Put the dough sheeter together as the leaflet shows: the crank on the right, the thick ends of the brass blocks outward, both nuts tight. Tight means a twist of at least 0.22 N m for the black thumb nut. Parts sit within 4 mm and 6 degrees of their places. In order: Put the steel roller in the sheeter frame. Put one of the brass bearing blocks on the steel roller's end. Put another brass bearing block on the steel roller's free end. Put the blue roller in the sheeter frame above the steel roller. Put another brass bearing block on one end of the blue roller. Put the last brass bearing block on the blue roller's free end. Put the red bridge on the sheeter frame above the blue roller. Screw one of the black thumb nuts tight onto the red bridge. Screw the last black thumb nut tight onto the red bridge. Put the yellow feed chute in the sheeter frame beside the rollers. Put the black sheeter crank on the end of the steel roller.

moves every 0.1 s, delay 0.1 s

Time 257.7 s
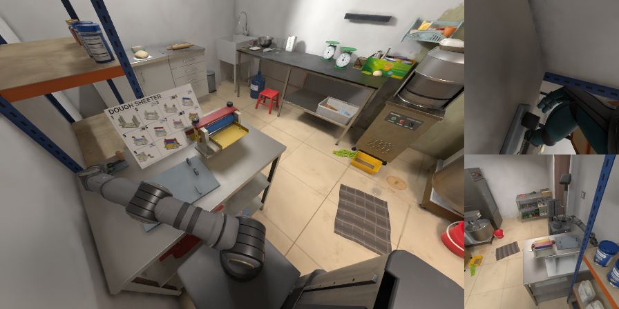C546 R352640366502560580400497505044t513511604i518567606m504568605e446590298 E457547

R501505508
hold
hold
hold
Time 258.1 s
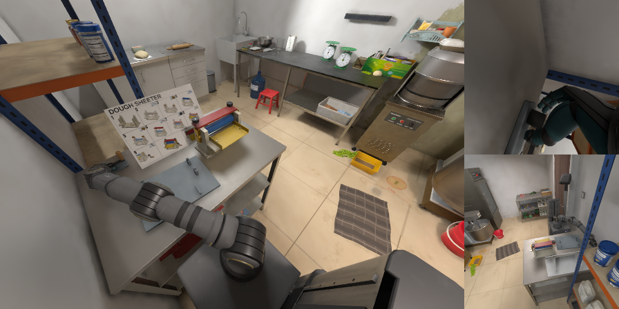C546 R352642369502560580400497505044t513511604i518567606m504568605e446593300 E457547

hold
hold
R500499500
R500498500
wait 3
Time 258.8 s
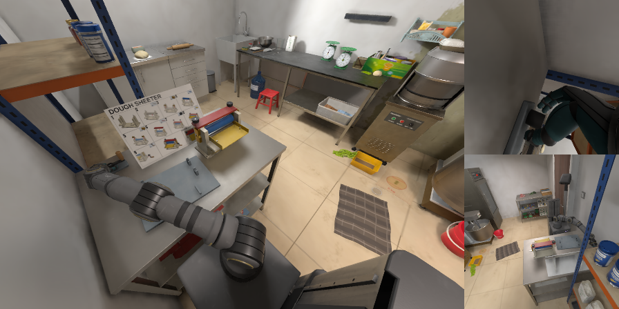C546 R351642369502560580400497505044t513511604i518567606m504568605e446593300 E457547

Rt500503500i500497500m500497500
Rt500509500i500491500m500492500
Rt500512500i500488500m500488500
Rt500511500i500488500m500488500
Rt500503500i500494500m500495500
Rt500499500m499500500
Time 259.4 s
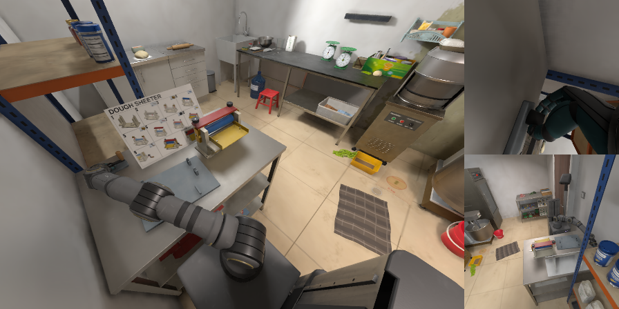C546 R351642369502560580400497505023t513521605i518556606m504556605e446593300 E457547

Rt501512496i500491497m500497498
Rt503526490i499483493m500492496
Rt504533485i499478490m500489495
Rt503531487
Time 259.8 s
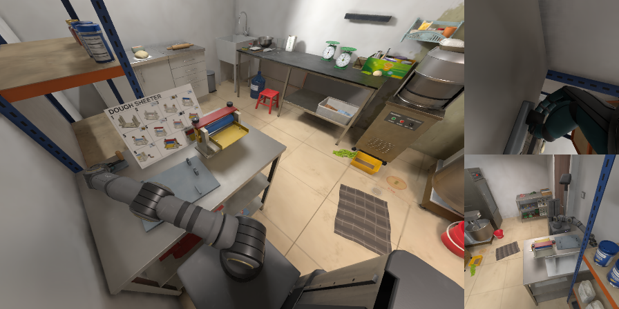C546 R351642369502560580400497505019t513523604i518554605m504555605e446593300 E457547

Rt503531486i499478490m501488495
Ri498479491m501489496
Rt504529487i498480492
Rt504528489i500481493m500490497
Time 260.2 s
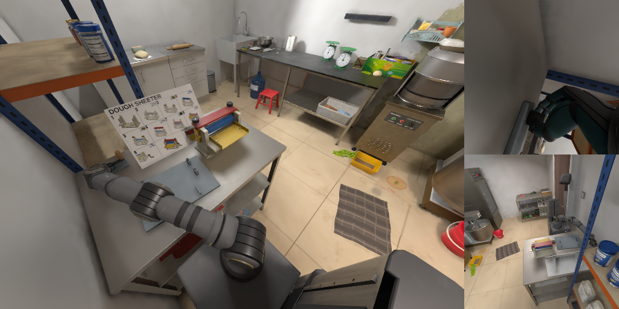C546 R351642369502560580400497505018t512523604i517553605m503554605e446593300 E457547

Rt503526490i503482494m501492497
Rt502524491i502483494
R501498500t501521492i500485494m501493497
R501493500t501519494i499488496m500494498
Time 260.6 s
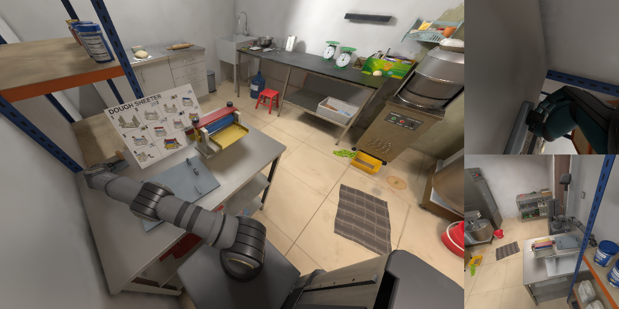C546 R351642369502560580400497505018t513523604i518553605m504554605e446593300 E457547

R501486500t501516495i498489496
R501480500i499490497m500495498
R501478500
R500479500t501518494i499489496
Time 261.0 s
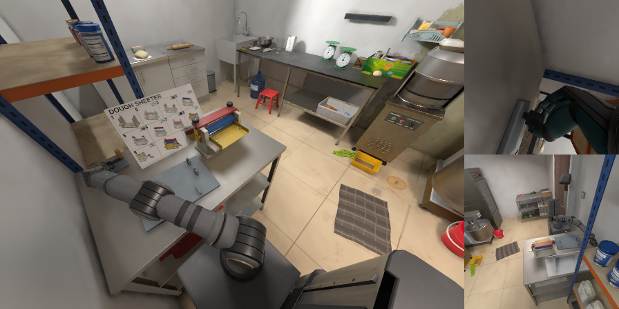C546 R352639369502560580400497505019t513522604i518553605m503554605e447591300 E457547

R501482501t502520493i499487495m500493497
Rt502522493i499486495
R501494501t502523492i499485495m500492497
Rt502524491i499485494
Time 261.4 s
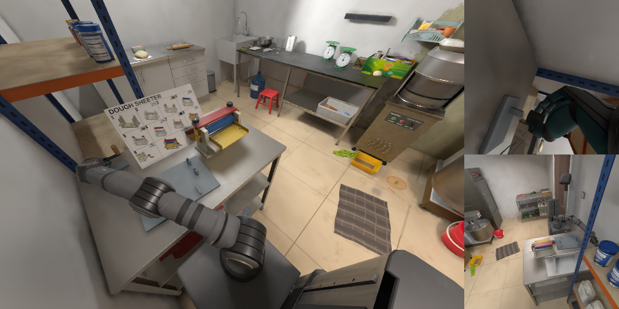C546 R352632369502560580400496505018t513523604i518553605m503554605e448588301 E457547

Rt502523492
Rt502522492i499486495
R503497498
R511490490t502521493i498487495m501493497
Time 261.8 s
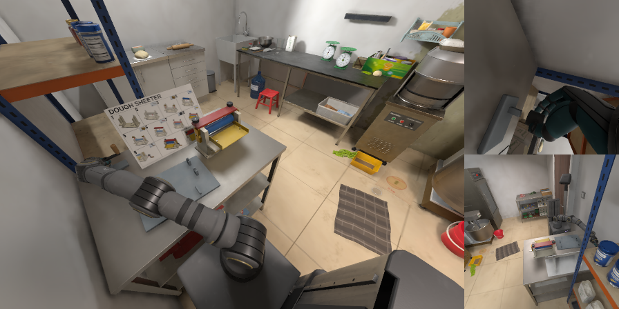C546 R351632369502560580400497505018t513523604i519553605m503554605e448588301 E457547

R520480481499500501500
R530472474498500502500t502520493i499488495m501494497
R536467471496501504500
R540465471495501505500t502521493i500487496
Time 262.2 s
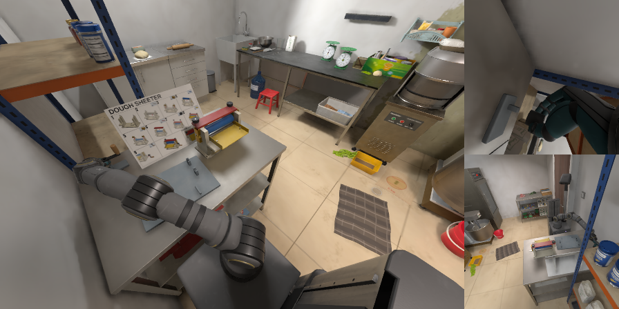C546 R357627363501561579400495505018t513523604i517553605m504554605e451577294 E457547

R542465473493501507500t502523491i499485495m500493497
R541467476492500508500t503525491i499484494m500492497
R539470480491500508500t503524491
R533474485492500508500i500485494
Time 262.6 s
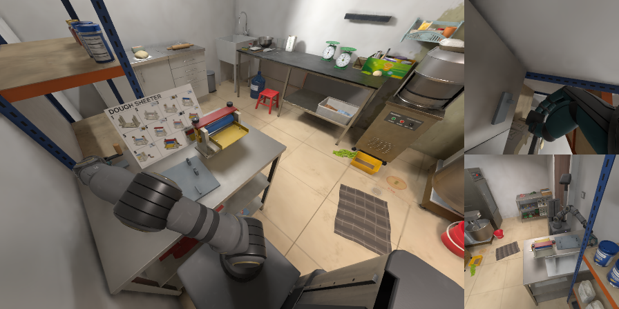C546 R370615354496566575401488506018t513523604i517553605m504554605e464560284 E457547

R531477490492501508500t502523492
R533477493490501511500
R537475496487501513500t502522492i499486495m500493497
R540474498485500516500
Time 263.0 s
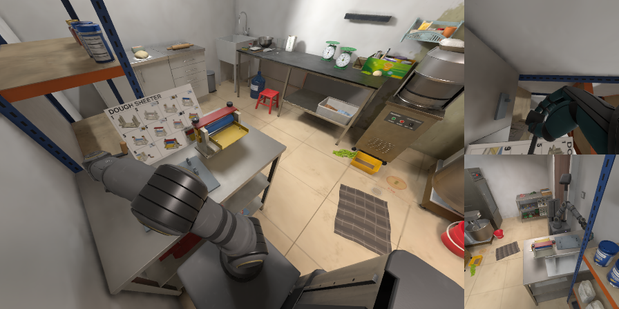C546 R381607349489572568403478507018t513523604i518553605m504554605e477551281 E457547

R539476501485500516500i499487496
R534481502486500514500t502521493
R530485504488500513500m501494498
R528486505488501513500t502520493i499487495e549498527
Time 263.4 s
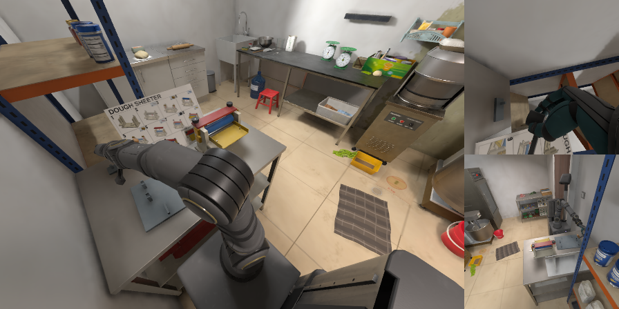C546 R394598348475580554408462513018t513523604i518553605m503554605e495545284 E457547

R531485505487500515500t502519494i499488496e555502534
R533483506485500516500e558503537
R536485508484500518500e561514535
R534484509484500517500e555520527
